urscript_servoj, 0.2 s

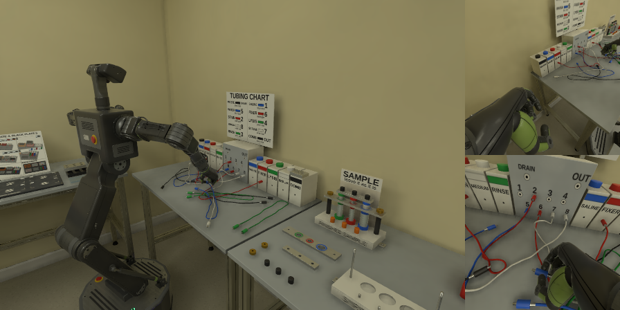R joints 57 96 -96 123 35 -25 96, 355 -369 884, 7 45 -89, 89 -43 -14, 2, tips 17 34 106, 18 57 109, 7 45 63, -10 43 56, -22 42 51. L joints 67 82 -63 89 125 -72 -24, 424 376 1069, -25 -36 -90, -82 57 0, 17, tips 17 -25 106, 17 -70 108, 6 -43 74, -10 -41 66, -21 -39 60. Torso joints 473. Base. Camera -628 -1280 1445, 77 57 -28, 59 -81 -1
servoj([1.0028, 1.6730, -1.6833, 2.1381, 0.6181, -0.4389, 1.6757]) # right
rq_move(251) # right
set_thumb([0.017, 0.034, 0.106]) # right
set_index([0.018, 0.057, 0.109]) # right
set_middle([0.007, 0.045, 0.063]) # right
set_ring([-0.010, 0.043, 0.056]) # right
set_little([-0.022, 0.042, 0.051]) # right
servoj([1.1750, 1.4296, -1.0968, 1.5609, 2.1895, -1.2598, -0.4242]) # left
rq_move(210) # left
set_thumb([0.017, -0.025, 0.106]) # left
set_index([0.017, -0.070, 0.108]) # left
set_middle([0.006, -0.043, 0.074]) # left
set_ring([-0.010, -0.041, 0.066]) # left
set_little([-0.021, -0.039, 0.060]) # left
set_torso([0.473])
set_base([0.000, 0.000, 0.0000])

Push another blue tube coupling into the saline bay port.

servoj([1.0243, 1.7430, -1.5712, 2.1782, 0.8485, -0.5432, 1.5787]) # right
rq_move(255) # right
set_thumb([0.019, 0.045, 0.101]) # right
set_index([0.021, 0.046, 0.103]) # right
rq_move(209) # left
set_thumb([0.017, -0.024, 0.107]) # left
set_base([0.000, 0.000, 0.0001])
